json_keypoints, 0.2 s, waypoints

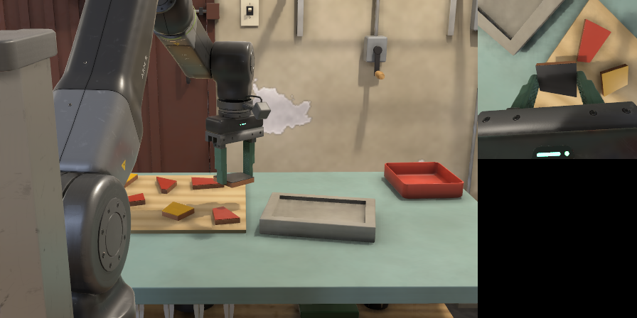R 642 -171 75, 0 0 -100, -64 76 0, 57. Base. Camera -498 -186 436, 96 1 -28, 0 -100 -1
{"arm": {"points": [642.8, -171.7, 194.9, 667.1, -200.5, 74.7, 617.8, -142.0, 75.1]}, "base": [0.0, 0.0, 0.000]}

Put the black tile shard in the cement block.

{"arm": {"points": [614.0, -222.1, 198.1, 629.0, -253.4, 77.9, 599.0, -189.1, 78.4]}, "base": [0.2, 0.7, 0.000]}
